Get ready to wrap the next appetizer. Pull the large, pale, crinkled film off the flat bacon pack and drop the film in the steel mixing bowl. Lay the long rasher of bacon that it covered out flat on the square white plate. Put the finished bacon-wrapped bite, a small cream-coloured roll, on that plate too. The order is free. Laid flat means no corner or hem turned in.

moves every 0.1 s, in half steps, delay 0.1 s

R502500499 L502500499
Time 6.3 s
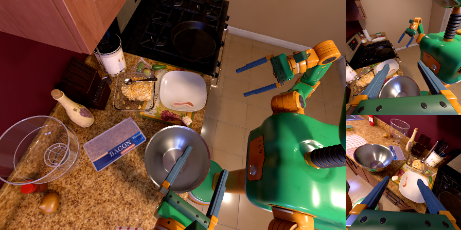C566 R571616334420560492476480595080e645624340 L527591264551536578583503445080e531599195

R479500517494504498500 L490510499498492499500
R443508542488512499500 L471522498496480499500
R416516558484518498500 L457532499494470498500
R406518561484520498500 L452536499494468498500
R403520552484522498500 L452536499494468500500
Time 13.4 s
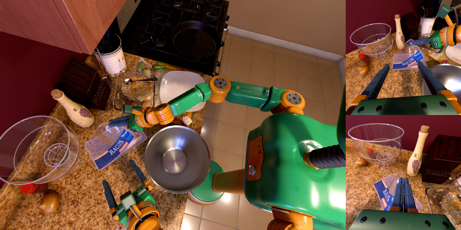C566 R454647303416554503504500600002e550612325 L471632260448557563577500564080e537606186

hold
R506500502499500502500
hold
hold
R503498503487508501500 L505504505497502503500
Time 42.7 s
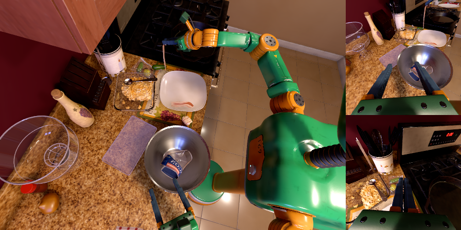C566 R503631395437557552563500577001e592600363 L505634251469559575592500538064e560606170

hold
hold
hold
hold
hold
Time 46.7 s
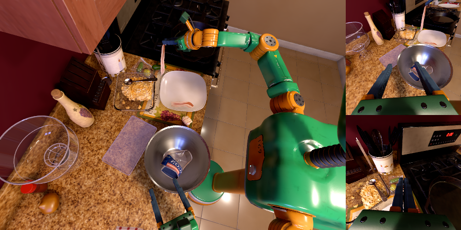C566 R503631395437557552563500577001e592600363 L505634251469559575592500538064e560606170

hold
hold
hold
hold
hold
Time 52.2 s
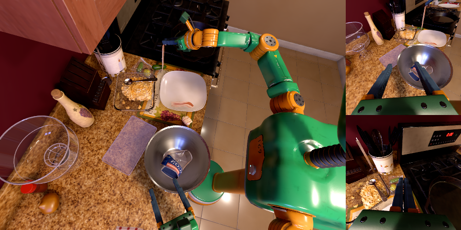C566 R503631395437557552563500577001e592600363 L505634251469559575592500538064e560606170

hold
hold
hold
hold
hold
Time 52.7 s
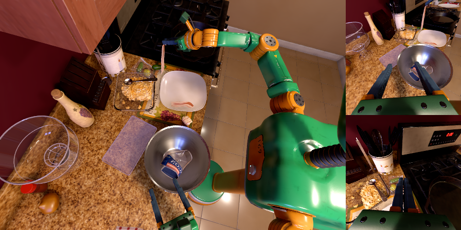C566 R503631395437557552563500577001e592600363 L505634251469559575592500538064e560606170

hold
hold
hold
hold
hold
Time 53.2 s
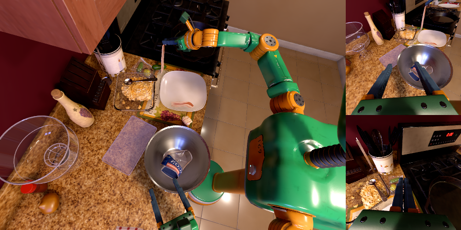C566 R503631395437557552563500577001e592600363 L505634251469559575592500538064e560606170

hold
hold
R502500499e496514501
Re491528502
R502502499e491532502
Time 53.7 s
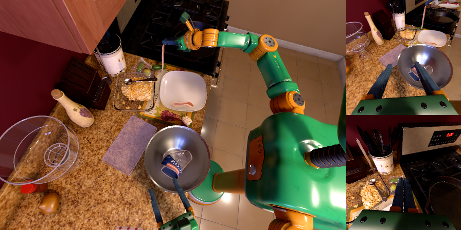C566 R503630395437557552563500577001e592601363 L505634251469558575592500538064e560606170

Re490528499 Le496500501
R502500499e490526497 Le496500501
R504500499e488526497
R504502499e489530495
R502502499500500500500e485532494
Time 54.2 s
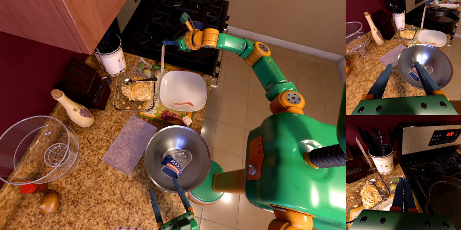C566 R503630395437557552563500577001e590609363 L505634251469559575592500538064e560606170

Re486534492
R502500499e482534491
R502500499500502500500e479538486
R502500499e476538483
R504502499500500500500e474538480
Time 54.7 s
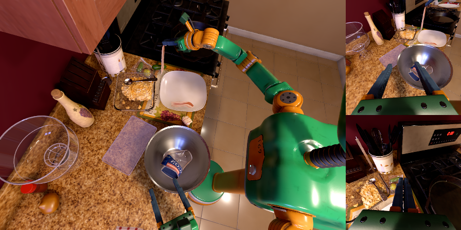C566 R503631395437557552563500577001e587618361 L505634251469559575592500538064e560606170

R507510496500500500500e487530486
R512522493
R521524485500500500500
R533520478500498500500
R539518471
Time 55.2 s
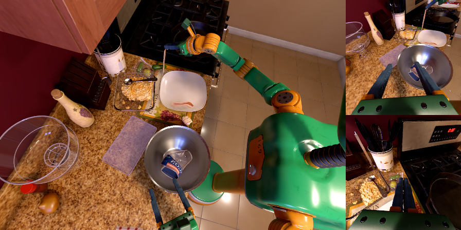C566 R505635393436557552563500578001e587625359 L505634251469559575592500538064e560605170

R541522470500496500500
R542530468501496498500
R544542467499494498500
R547550465499494498500
R547554463499494498500
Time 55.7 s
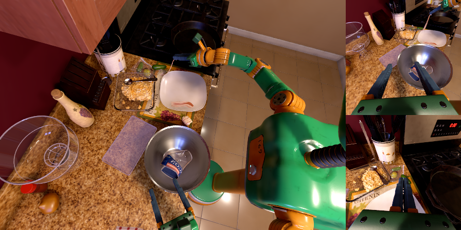C566 R516643384434557549560500580001e602626361 L505634251469558575592500538064e560605170

R546556463499492498500
R546558463499492498500
R547558463499492498500
R550558462499494498500
R549554464501494498500
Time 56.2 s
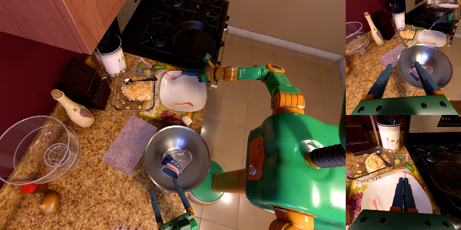C566 R528658374431558544554500584001e617629357 L505634251469559575592500538064e560605170

R547550465499496498500e549546449
R547550465e540584407
R545548465499496498500e528602369
R542548462499496498500e520580360
R542548460499496498500e521542377
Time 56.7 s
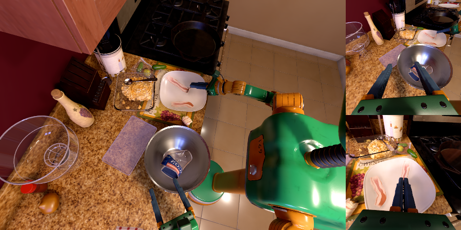C566 R539670365430558542551500586001e630646336 L505634251469559575592500538064e559606170

R541544464e520518396
R537540471498500499500e515508409
R532536476498504499500e502504418
R526532480498506499500e494502424
R522528481498506499500e488498430
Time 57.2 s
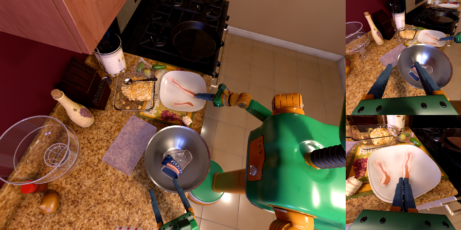C566 R548680357430558542552500586001e634652308 L505634250469559575592500538064e559606170

R522528481499506498500e488494437
R518522486499506498500e492494454
R512514493e497496481
Re499500496
hold
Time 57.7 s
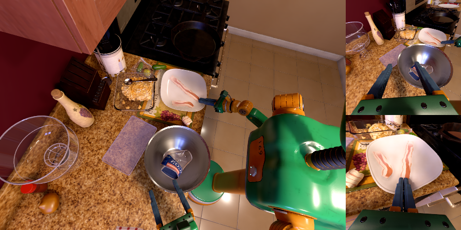C566 R552683354432558546555499583001e631651294 L504634250469558575592500538064e559605170

hold
R503510503
hold
R503508503
R501506504
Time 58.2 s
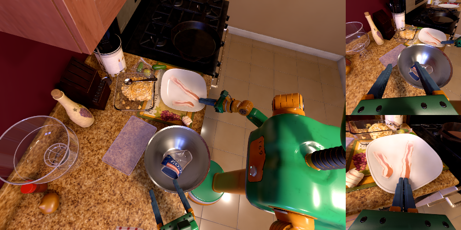C566 R552683354432558546555499583001e631651294 L505634250469558575592500538064e559606170

R501502504
R501502504
R501502504498500499500
R501500502
R501496502
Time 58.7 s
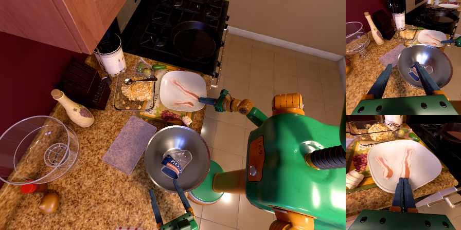C566 R551682354432558545555500583001e631651295 L505634250469558575592500538064e559606170

R499494502
hold
hold
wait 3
R499502502
hold
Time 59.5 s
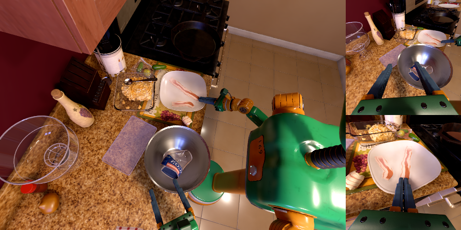C566 R551681355433559545555500583001e631652295 L505634250469558575592500538064e559606170

R501500502
hold
hold
R502500501500500500519
R502498501500500500525
R499496502
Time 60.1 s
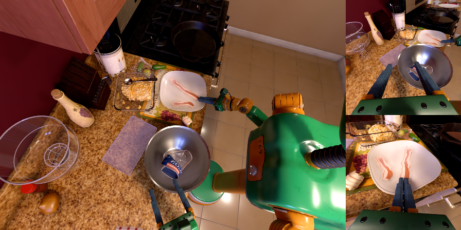C566 R551682355433559545555500583004e630652296 L505634250469558575592500538064e559606170

R499494504501498502509
R494486507503496505500
R492476508506494510516
R491468512507494512500
R490466514508494510500
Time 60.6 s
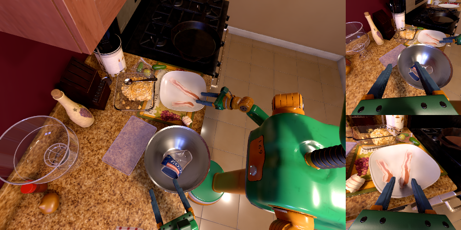C566 R550678356429555544553500585050e631652298 L505634250469558575592500538064e559606170

R493476509504496507500
hold
hold
hold
R505512495497502495460
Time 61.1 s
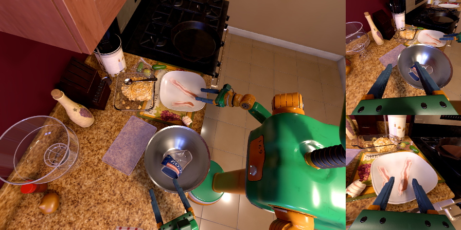C566 R548673357425550544551500586050e633651300 L505634250469558575592500538064e559606170

R511522491496504493460
R515524490494504490460
R515524492494504490476
R512522495
R507520498499502498500
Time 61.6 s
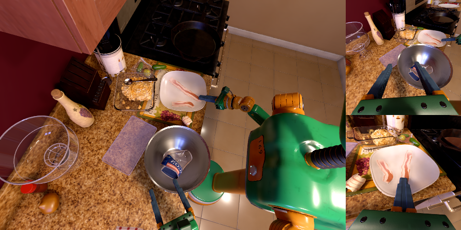C566 R551679355430557544553500585000e632651297 L505634250469558575592500538064e559606170

R504518501
R504514501
R502510501
R502506501
R502504501
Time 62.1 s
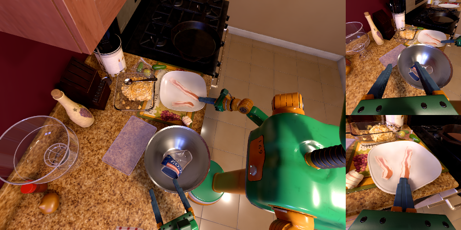C566 R551682355431557544554499584000e632651296 L505634250469558575592500538064e559606170

hold
hold
R502502501
R501504502
hold
R502504501498500499500
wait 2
R503504503500500500514
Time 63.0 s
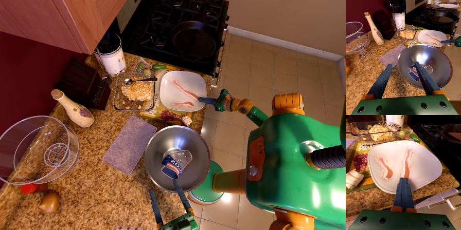C566 R551683355431557544554500584000e632651296 L505634250469558575592500538064e559606170

R503504503500500500509
hold
hold
R502504501499500498508
hold
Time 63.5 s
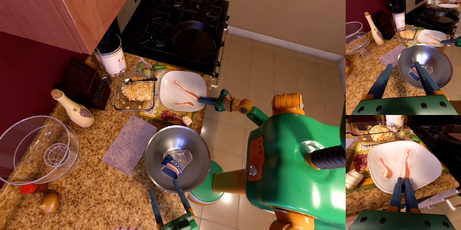C566 R551683355430557544554500584008e632651296 L505634250469558575592500538064e559606170

hold
hold
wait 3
R503498503
R503490503
R496476505501498504500
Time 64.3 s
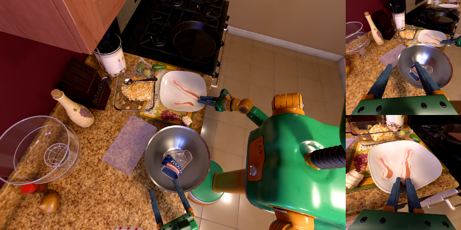C566 R551682355431557544554499584016e632651296 L505634250469558575592500538064e559606170

R489468509504496509528
R486464513507496512500
R486466513508496510500
R492478508
hold
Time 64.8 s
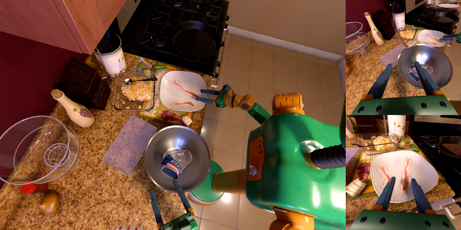C566 R548674357426551544551500586044e632652299 L505634250469558575592500538064e559606170

hold
hold
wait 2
R509512496499494496460e507496504
R516522494501488490460e512494508
R516526496501486488460e514494516
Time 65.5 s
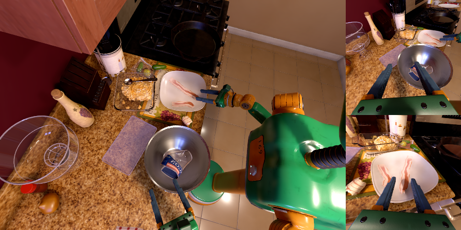C566 R549675357426552542548498588031e633652300 L505634250469558575592500538064e559606170

R515526498499488487480
R513522499500492492500
R509520498
R504518499
R502514499
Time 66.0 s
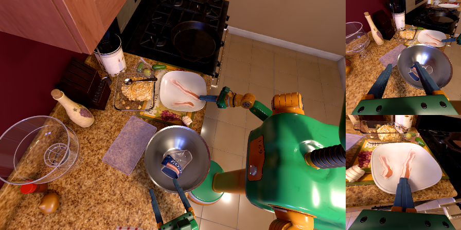C566 R552681356427557537541495591000e636650303 L505634250469558575592500538064e559606170

R502510501
R502508501
hold
R502504501
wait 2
R502504501499500498514
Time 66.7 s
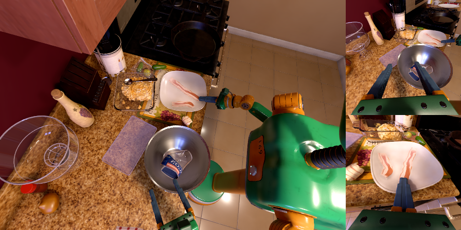C566 R551683356426557537541495591000e636650303 L505634250469558575592500538064e559606170

R502504501499500498509
hold
hold
R504504501498500499506
hold
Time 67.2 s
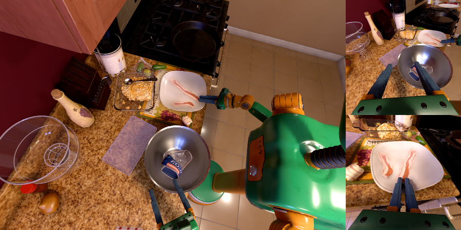C566 R551683356427557537541494591008e636650303 L505634250469558575592500538064e559606170

hold
hold
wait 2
R501500502
R502492501
R499480502499500502500
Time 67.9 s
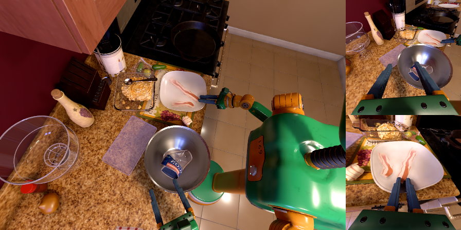C566 R551683356427557536541495591014e636650303 L505634250469558575592500538064e559606170

R491470504500498508500
R484466506501498513536
R481462509500498515500
R485470510499498512500
R492486506
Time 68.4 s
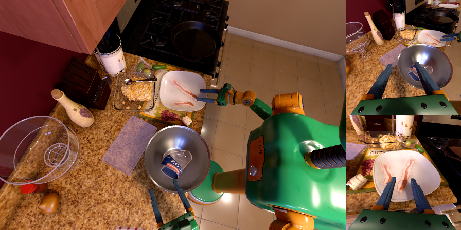C566 R548674357422551535540499592050e636650305 L505634250469558575592500538064e559606170

R499496502
hold
hold
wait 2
R493496488501486498500
R486492475501472496500
